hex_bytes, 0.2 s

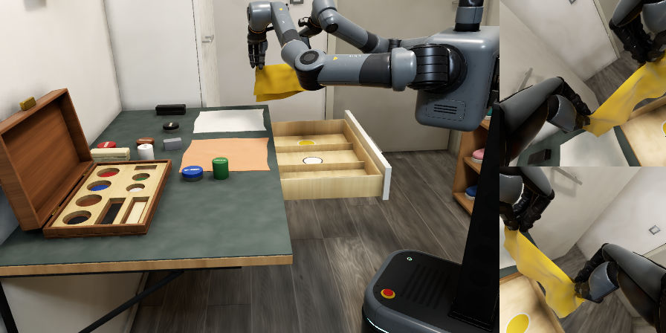R 186 311 1649, -1 100 4, -44 -4 90, 0, tips 17 34 122, 23 46 124, 6 45 123, -13 48 121. L 28 314 1601, -1 100 3, 11 3 -99, 0, tips 15 -36 124, 24 -49 124, 6 -48 125, -13 -47 121. Base. Camera 1296, -2 41 91, 100 4 0

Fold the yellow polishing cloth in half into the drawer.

6A07DC8407E98078E0FFF80080080080080080080080080080080080092E7338458118028CCFF0800800800800800800800800800800800800800800800
